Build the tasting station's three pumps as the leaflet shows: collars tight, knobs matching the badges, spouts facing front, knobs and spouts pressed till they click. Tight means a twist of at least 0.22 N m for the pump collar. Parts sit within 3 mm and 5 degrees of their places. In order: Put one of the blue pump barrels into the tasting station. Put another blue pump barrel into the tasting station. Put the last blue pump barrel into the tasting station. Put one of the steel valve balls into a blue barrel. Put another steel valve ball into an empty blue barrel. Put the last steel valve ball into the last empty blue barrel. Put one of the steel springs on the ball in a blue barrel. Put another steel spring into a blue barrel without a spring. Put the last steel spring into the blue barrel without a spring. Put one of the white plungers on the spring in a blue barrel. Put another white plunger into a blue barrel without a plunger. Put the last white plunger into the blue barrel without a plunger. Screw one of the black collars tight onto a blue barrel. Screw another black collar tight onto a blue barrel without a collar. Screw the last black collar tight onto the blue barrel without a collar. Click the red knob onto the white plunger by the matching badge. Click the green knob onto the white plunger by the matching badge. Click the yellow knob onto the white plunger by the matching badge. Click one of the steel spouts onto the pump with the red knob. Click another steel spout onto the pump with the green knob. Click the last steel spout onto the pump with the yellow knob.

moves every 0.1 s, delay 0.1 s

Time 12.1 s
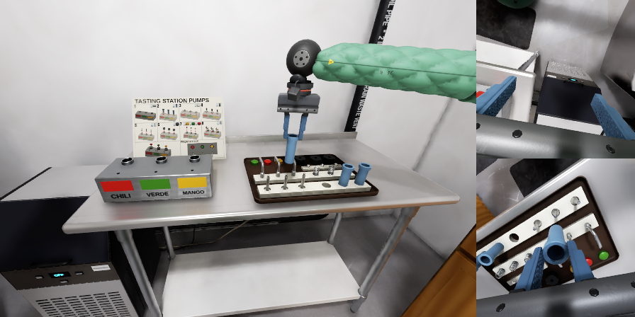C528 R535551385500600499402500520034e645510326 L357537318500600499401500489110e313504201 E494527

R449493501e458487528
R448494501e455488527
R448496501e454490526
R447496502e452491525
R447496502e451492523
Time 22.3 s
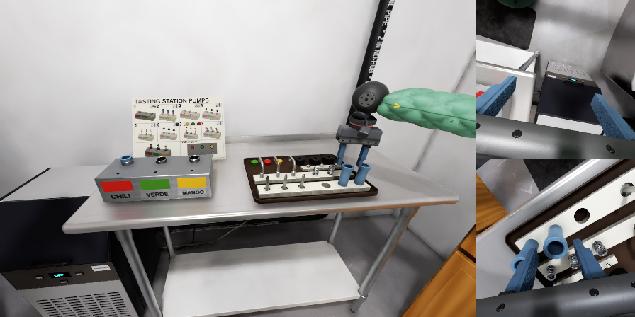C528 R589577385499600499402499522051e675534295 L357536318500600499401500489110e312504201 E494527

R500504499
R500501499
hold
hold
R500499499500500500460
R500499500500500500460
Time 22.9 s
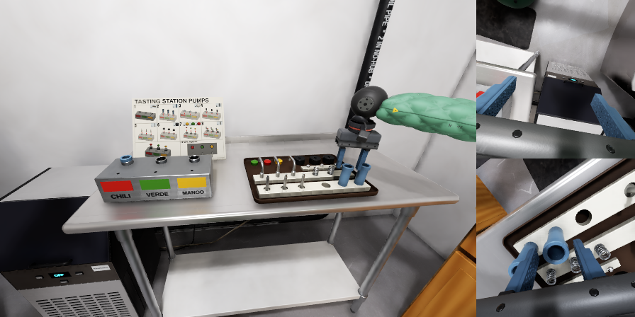C528 R589578385499600499402499522051e675535295 L357536318500600499401500489110e312504201 E494527

R500499500500500500460
R501499499500500500490
R501496498500500500490
R500485498500500500490
R500474499e496489504
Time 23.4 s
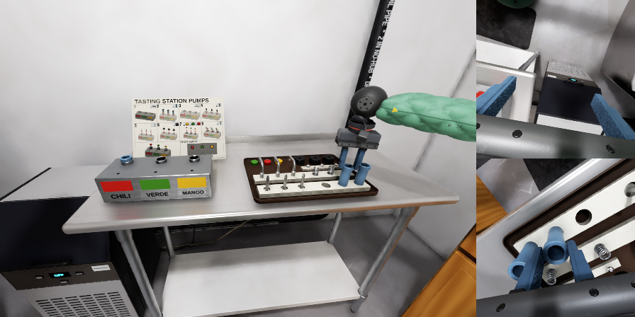C528 R589578385499600499402499522034e675535295 L357536318500600499401500489110e312504201 E494527

R498472499
R495475499
R489481499
R483485500
R476487500
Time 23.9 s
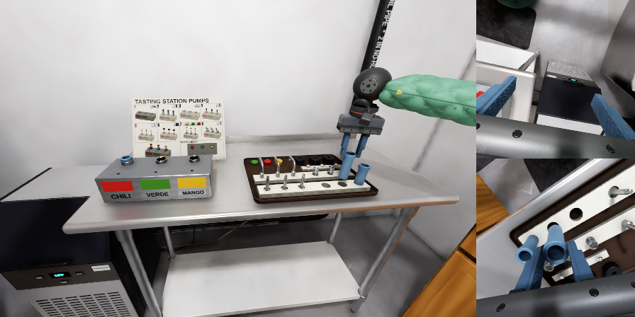C528 R587566385499600499402499522034e673530297 L357537318500600499401500489110e312504202 E494527

R469487500e484484521
R462486500e480480524
R456485501e476479528
R451486501e472479531
R450487501e470480531
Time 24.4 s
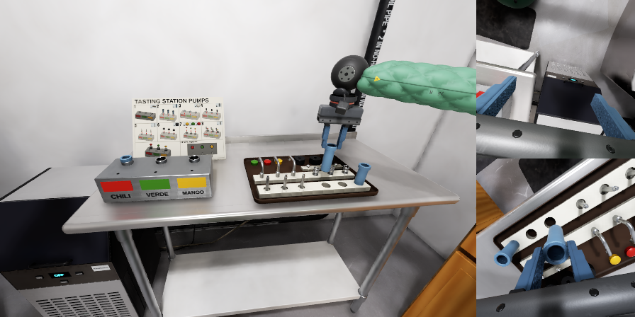C528 R568559386499600499402500522034e664521308 L357537318500600499401500489110e312504201 E494527

R448488501e467480532
R449489502e465482532
R448490502e463482531
R450491502e463484529
R449490501e460484529
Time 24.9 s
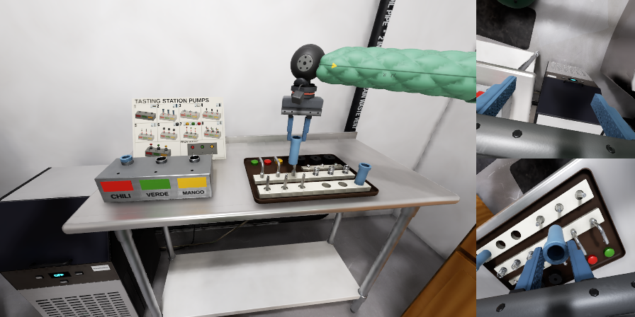C528 R539553388500600499402500522034e647509324 L357537318500600499401500489110e313504201 E494527

R448490500e458484528
R448491501e457486527
R447492501e454487526
R448494502e453490525
R448494502e452491523
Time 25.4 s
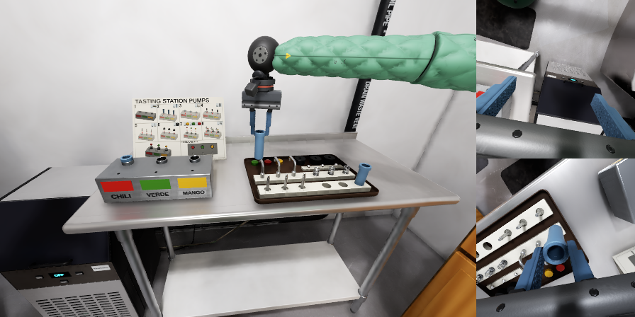C528 R510549389500600499402500522034e624500337 L358537318500600499401500489110e313504201 E494527

R448493501e451491522
R449493500e451493520
R449494501e450495518
R449496502e448496517
R448496502e446497516
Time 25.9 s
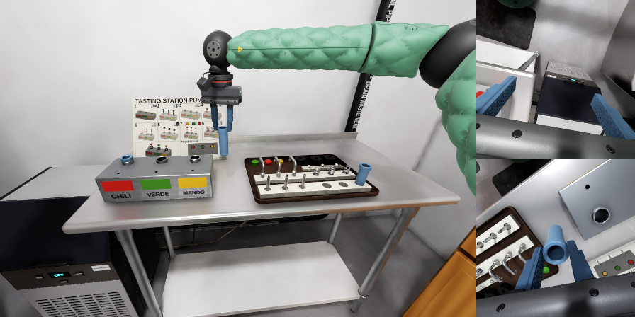C528 R481546390500600499402500522034e599494347 L358537318500600499401500489110e314503201 E494527

R448497501e446499514
R449499501e446502512
R450499500e446503510
R455498500e450504508
R460498500e454504507
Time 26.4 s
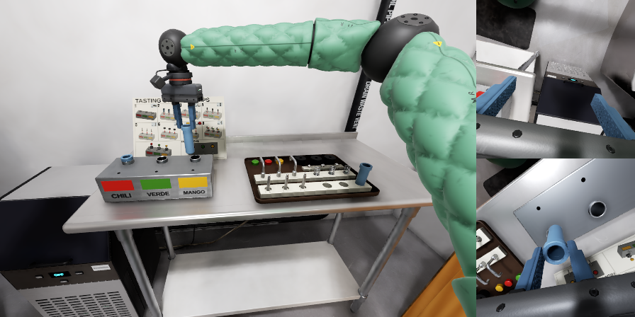C528 R452545391500600499402500522034e572492353 L358536318500600499401500489110e314503201 E494527

R467499501e460505505
R472500501
R478500500
R482500500
R489500500
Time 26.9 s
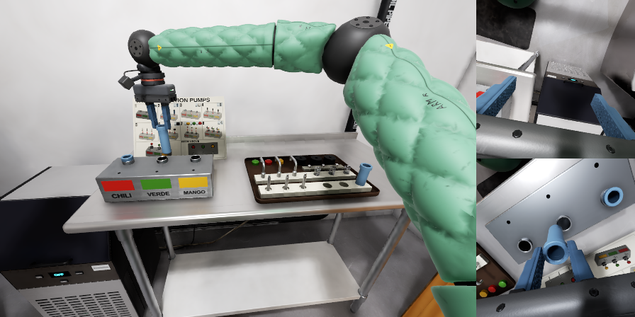C528 R433546392500600499402500522034e554493354 L359536318500600499401500489110e314503201 E494527

R493499499
hold
hold
hold
hold
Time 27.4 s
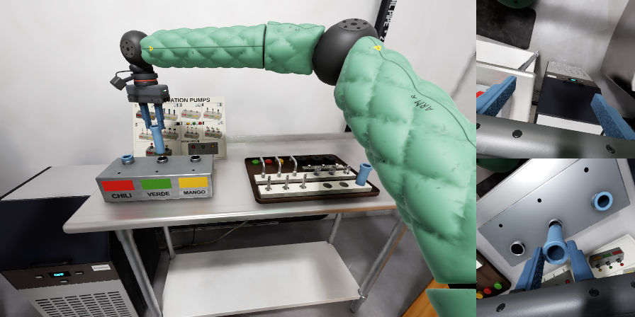C528 R429546392499600499402500522034e550494354 L359536318500600499401500489110e314503201 E494527

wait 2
R502499499
hold
R502498499
hold
R501499499
R501506498
R501513498
